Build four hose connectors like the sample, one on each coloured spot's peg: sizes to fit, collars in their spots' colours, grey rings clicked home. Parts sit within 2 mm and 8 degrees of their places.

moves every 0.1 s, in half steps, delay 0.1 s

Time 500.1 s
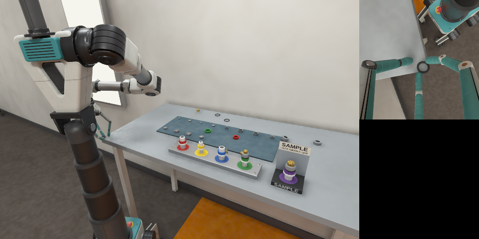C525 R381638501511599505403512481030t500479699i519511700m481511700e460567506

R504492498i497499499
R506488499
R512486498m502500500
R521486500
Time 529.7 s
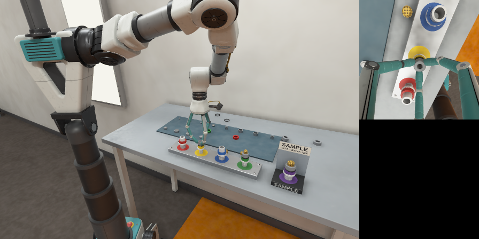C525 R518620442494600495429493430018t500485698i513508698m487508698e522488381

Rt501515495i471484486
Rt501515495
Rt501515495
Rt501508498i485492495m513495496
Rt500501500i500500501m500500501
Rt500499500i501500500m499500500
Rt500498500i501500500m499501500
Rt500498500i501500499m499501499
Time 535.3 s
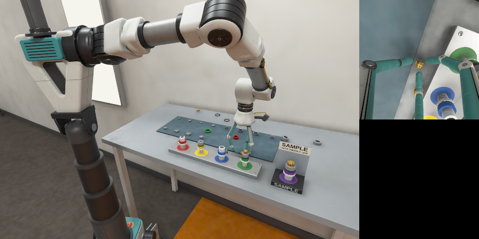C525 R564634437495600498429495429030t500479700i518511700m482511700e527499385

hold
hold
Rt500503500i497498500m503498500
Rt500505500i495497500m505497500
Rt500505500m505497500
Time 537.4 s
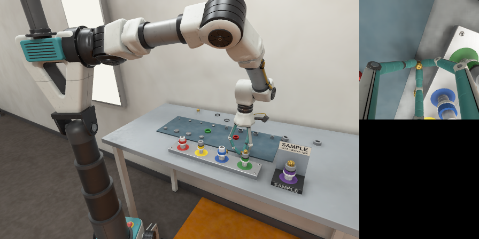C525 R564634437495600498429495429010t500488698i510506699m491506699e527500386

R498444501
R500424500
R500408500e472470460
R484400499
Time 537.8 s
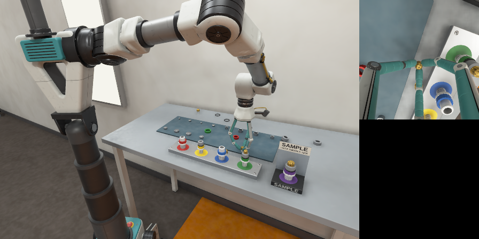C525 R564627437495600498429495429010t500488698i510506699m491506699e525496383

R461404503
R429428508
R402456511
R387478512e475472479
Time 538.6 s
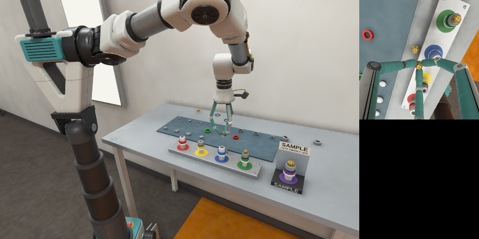C525 R541609440496600498429496429010t500488698i510505699m491506699e516485373

R392504514
R414512509
R439522505
R464526501
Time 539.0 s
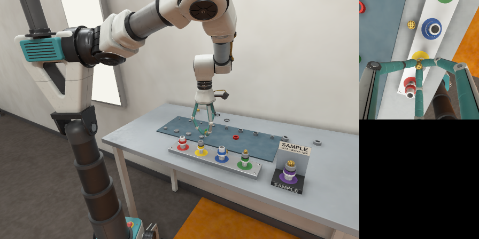C525 R523609442496600498429496429010t500488698i510505699m491506699e516484374

R484524499
R495516498501500502500
hold
hold
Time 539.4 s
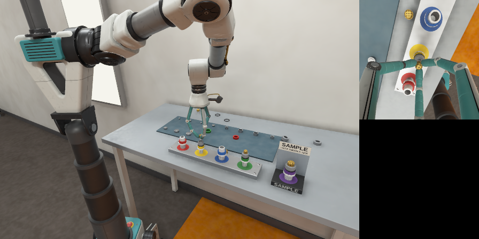C525 R518613442495600498429495429010t500488698i510505699m491506699e517485376

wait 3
R502502499
R504502500
hold
hold
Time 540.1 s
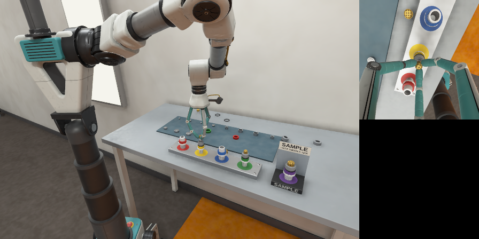C525 R518613442495600498429495429010t500488698i510505699m491506699e517485376

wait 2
R499502498
hold
R498504496
Rm512491494
R499504498
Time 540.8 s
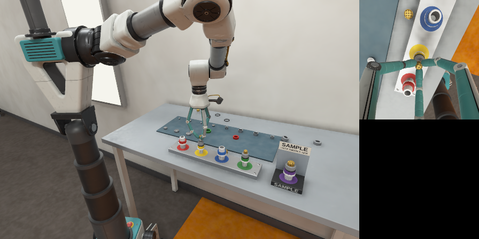C525 R518613442495600498429495429010t500488698i510505699m491506699e518485376

hold
hold
hold
R502504499t500510497i487493495m514491494
R502506499
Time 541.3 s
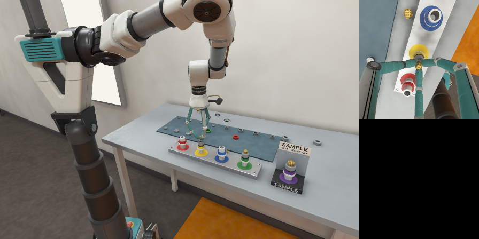C525 R518614442495600498429495429010t500488698i510505699m491505699e518485376

R502508499
R502508499
R501510497
R501512497i488493495m513491494
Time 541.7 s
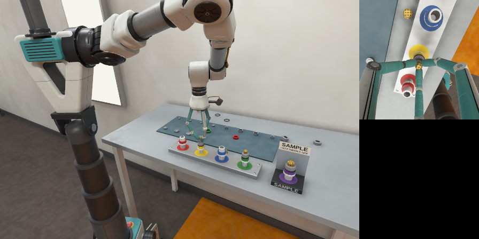C525 R518615442495600498429495429010t500488698i510505699m491505699e518485376

R502510499
R502508499
R502506499
R500506500
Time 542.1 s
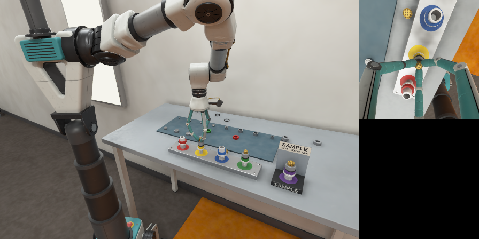C525 R518616442495600498429495429010t500488698i510505699m491505699e519486377

hold
hold
hold
hold
Rt500505499i494496498m506496498
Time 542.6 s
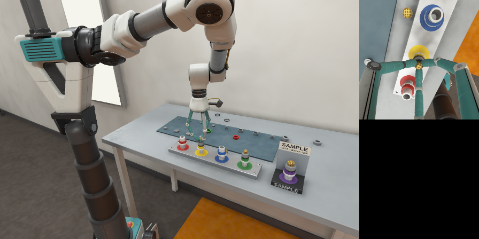C525 R518617442495600498429495429010t500488698i510505699m491505699e519486378

Rt500499500i500500501m500500501
Ri501501500m499500500
Rt500499500i501501500m499501500
Rt500498500i502501499m498501499
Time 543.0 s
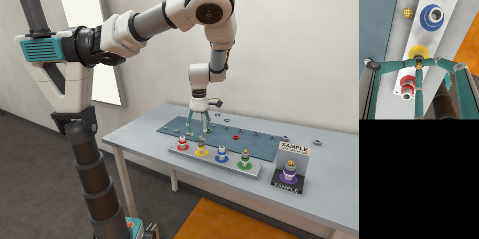C525 R518617442495600498429495429013t500486699i511506699m489506700e519486378

Rt500497500
Rt500492500i507504500m493504500
Rm493504500
Ri506503501
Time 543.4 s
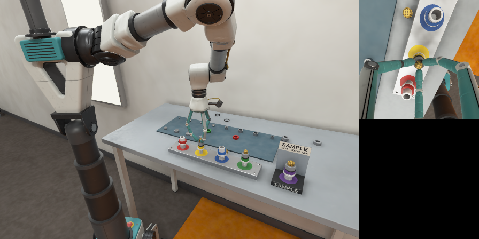C525 R518617442495600498429495429021t500482699i514508699m486508699e519486378

Rm498501500
hold
hold
R501492497
R502480499
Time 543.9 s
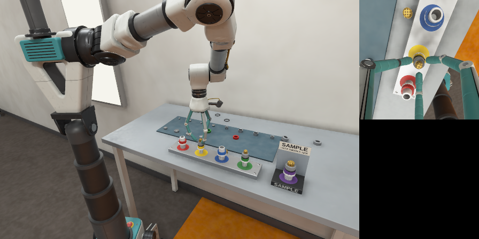C525 R518617442495600498429495429032t500478699i520511700m481511699e519486378

R503462501e483490480
R502450508
R510448536
R518456565
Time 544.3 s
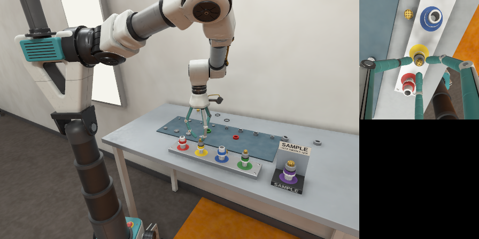C525 R519612442495600498429495429032t500478699i520511700m481511699e517484375

R527472594498504501500
R533488609498508501500e559548573
R534500616498512501500e563558585
R534506616500514500500e558562589
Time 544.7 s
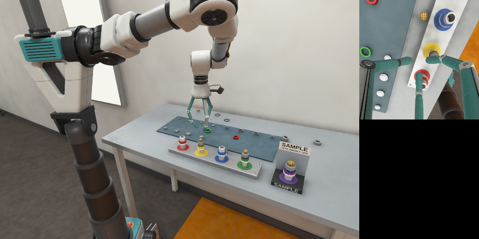C525 R522606454495600498428495431032t500478699i520511700m481511699e523488382

R534512616501516502500
R532516616501518502500
R533518618499520503500
R533518618498522501500
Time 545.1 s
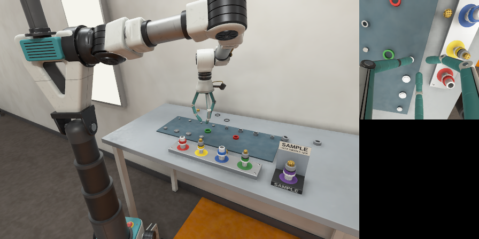C525 R527607473494600498423494437032t500478699i520511700m481511699e532498396

R534520620500522500500
R533522618500524500500
R531524615501524502500
R529524616501524502500
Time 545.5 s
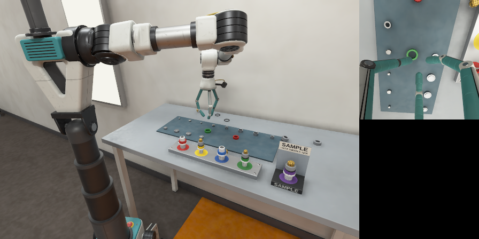C525 R532611492492600497416492447032t500478699i520511700m481511699e537507413

R529522616499524503500
R530518617500524500500
R533518618500524500500
R533520618500522500500
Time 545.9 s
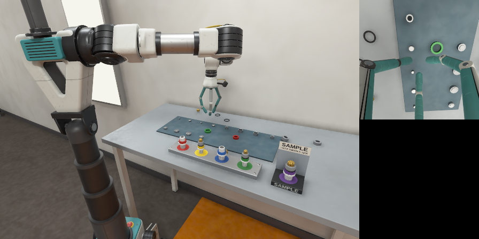C525 R536614511490599498409490459032t500478699i520511700m481511699e538517430

R532520616500522500500
R531522615500520500500
R532522616500518500500e464536625
R532528612500518500500
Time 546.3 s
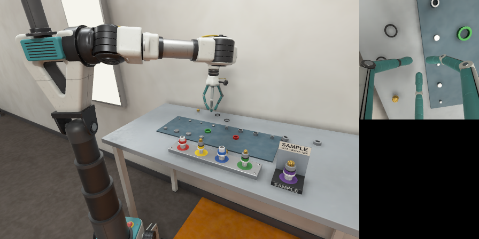C525 R541618530489599499405489470032t500478699i520511700m481511699e535525449

R530540600500516500500
R529556580500514500500
R522562554
R516560535
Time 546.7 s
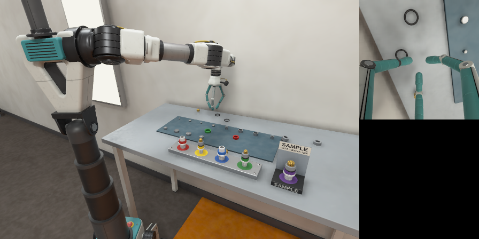C525 R545624547487599499403487479032t500478699i520511700m481511699e528531468

R510546519
R507532510
R504518503
R502510499
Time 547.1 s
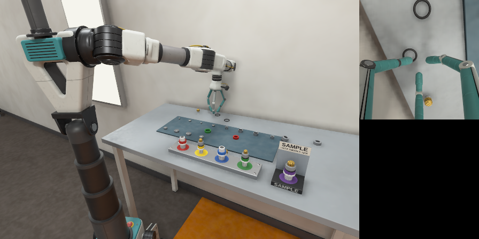C525 R547632552487599499403487481032t500478699i520511700m481511699e523536476

hold
hold
hold
hold
hold
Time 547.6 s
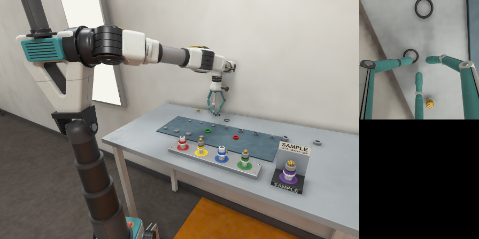C525 R548633552488599499403488481032t500478699i520511700m481511699e522536477

hold
R500498496
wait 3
R500502496
R500506496
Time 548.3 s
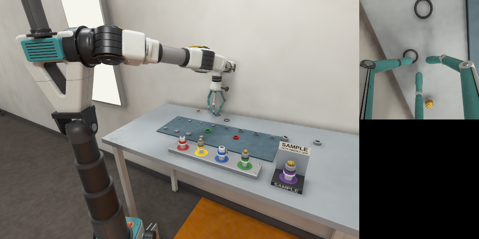C525 R548633552488599499403488481032t500478699i520511700m481511699e523536476

R499510494
R499514494
R498516496
R499516498
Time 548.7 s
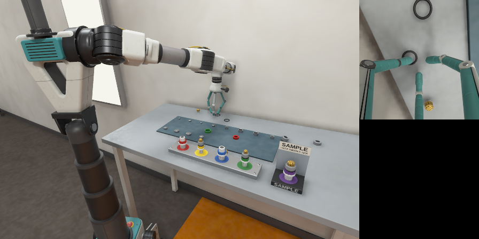C525 R547635551488599499403488481032t500478699i520511700m481511699e523537476

R499512498
R499510498
hold
R495502498
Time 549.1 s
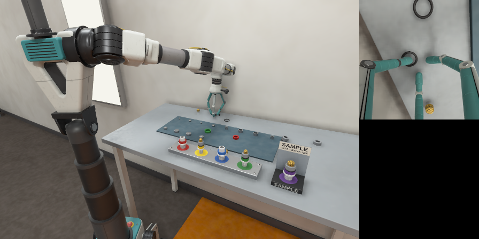C525 R547637551488599499403488481032t500478699i520511700m481511699e522538477

R489500497
R484500495
R478500493
R474500493
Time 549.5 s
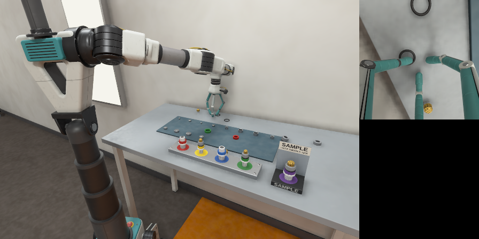C525 R545637551488599499403488481032t500478699i520511700m481511699e522538476

R467500493
R460500494
R453500493t500500501
R447498494
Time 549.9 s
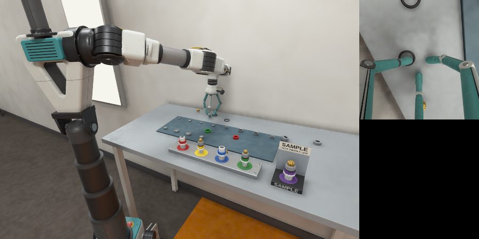C525 R540637551488599499403488481032t500478699i520511700m481511699e524538474

R443498494
R436500495
R434500499
R434502503
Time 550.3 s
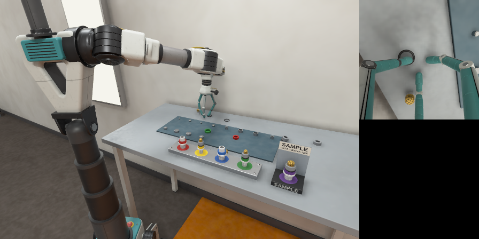C525 R531637550488599499403488481032t500477700i520511700m481511699e525537471

R435502509
R437502517
R438502524t500499499
R440500527
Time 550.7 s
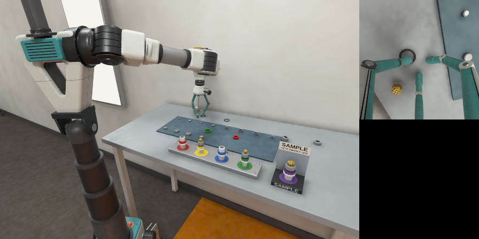C525 R520637552488599499402488481032t500477700i520511700m481511699e525537472

R441500529
R442500528
R441500529
R442500531t500501501
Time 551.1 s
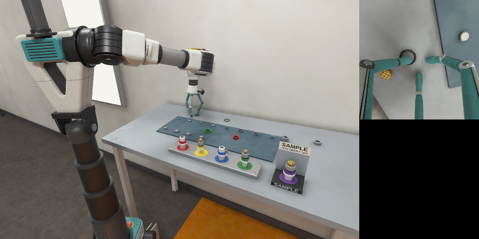C525 R511637557488599499403488481033t500476699i520511700m481511699e522539476

R442500531
R442500531
R442500531
R442498531
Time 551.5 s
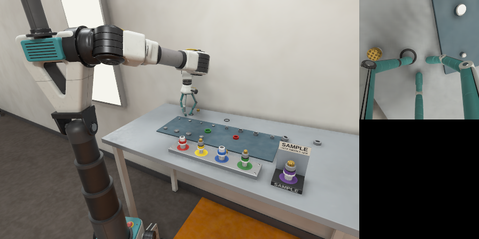C525 R501637563488599499403488481032t500477700i520511700m481511699e518540482

R445500529
R449502527
R456502523
R459502521
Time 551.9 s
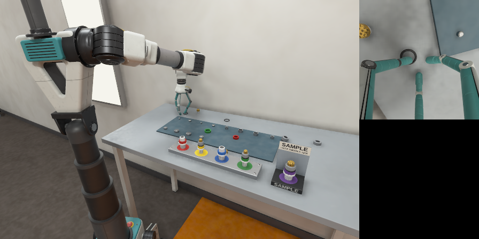C525 R492637568488599499403488481032t500477700i520511700m481511699e514541487

R466502520
R471502518
R478500514
R481500510t500499500
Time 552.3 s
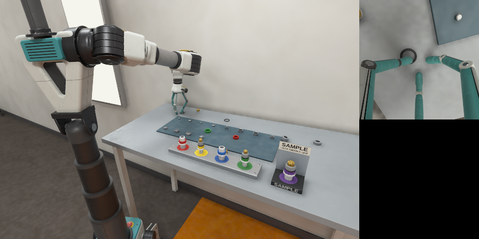C525 R487637571488599499402488481032t500478700i520511700m481511699e510541491

R487500505
R492500502t500499499
hold
hold
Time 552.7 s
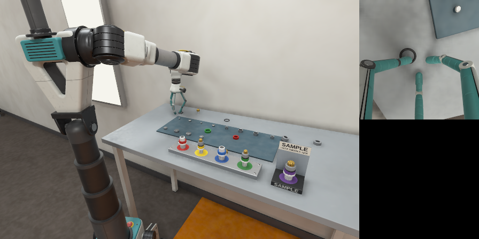C525 R484637572488599499403488481033t500476699i520511700m481511699e508541493

Rt500501501
hold
R501500497
hold
hold
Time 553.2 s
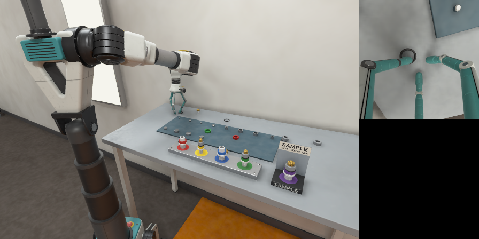C525 R484637573488599499403488481032t500477700i520511700m481511699e508542493

R499500498
R496500500
R491502505
R486502507
R481502510t500500499
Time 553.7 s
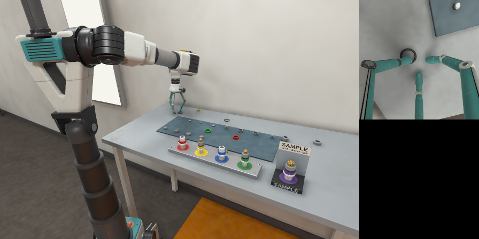C525 R483637573488599499403488481032t500477700i520511700m481511699e508542494

R475502513
R467500515
R457500513
R448500505
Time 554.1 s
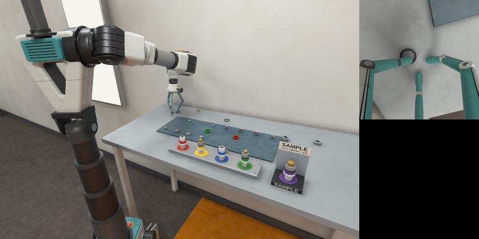C525 R479637576488599499403488481032t500477699i520511700m481511699e505542496

R443502491t500500501
R440502477
R443502465
R446502454
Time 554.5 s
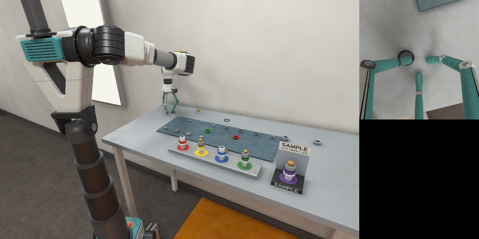C525 R469637575488599499402488481032t500477700i520511700m481511699e503542498

R447502447
R450502443
R452502444
R452500444
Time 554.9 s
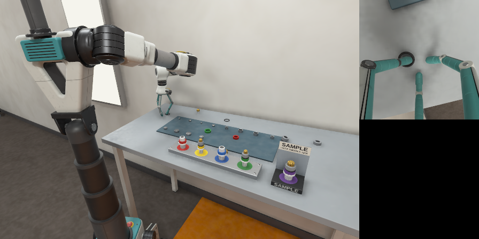C525 R461637567488599500402489481032t500477700i520511700m481511699e506543495

R450500443e507498492
R448498444e506498494
R448498444
R447498447
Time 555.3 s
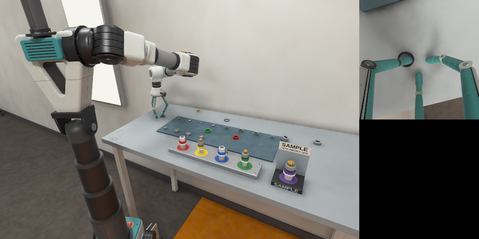C525 R452637559488599500402488481032t500477700i520511700m481511699e508543493

R448500448
R450502447
R450502447
R451500446
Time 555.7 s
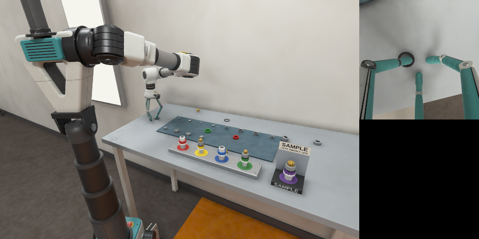C525 R444637551488599499403488481032t500477700i520511700m481511699e508544492

R451500446
R451500446
R451500446
R451500446
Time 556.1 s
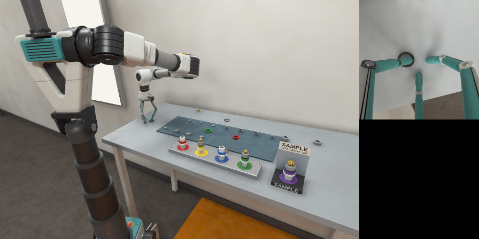C525 R436637543488599500403488481032t500477700i520511700m481511699e508545491

R450502445
R450502445
R449502446
R449500446
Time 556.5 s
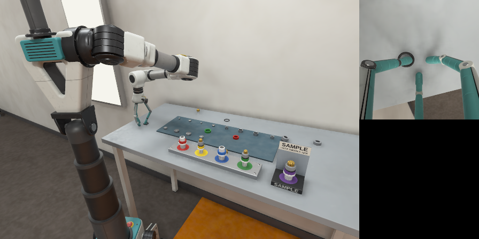C525 R428637534488599500403488481032t500477700i520511700m481511699e507547491

R450500445
R450500445
R450500445
R450502447t500500499e474512516
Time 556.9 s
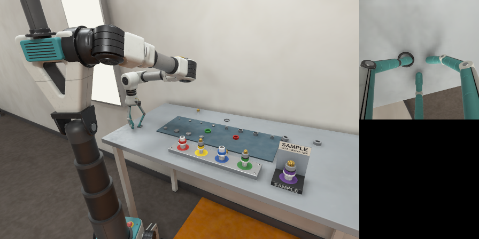C525 R420637527488599499402488481032t500477700i520511700m481511699e505549492

R450502447
R450502447
R450502445
R450500445t500500501
